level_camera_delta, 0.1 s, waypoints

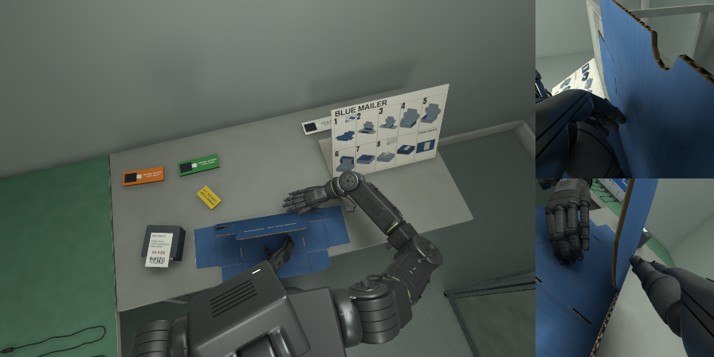R 106 1092 364, -25 97 -4, -95 -26 -18, 23, tips 43 89 62, 22 120 81, 3 129 85, -15 121 82, -33 101 74. L -1 1135 239, -16 61 78, -97 6 -25, 72, tips 10 3 104, 17 -82 105, 3 -81 105, -10 -81 102, -23 -80 90. Base. Camera 1947, -3 92 40, 100 3 0

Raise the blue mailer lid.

R505525455499498501502t506500498i500501499r500500500l500501498 L499506499499501500485t515497500i508503500m500500500r500500500l500499500 B500500500
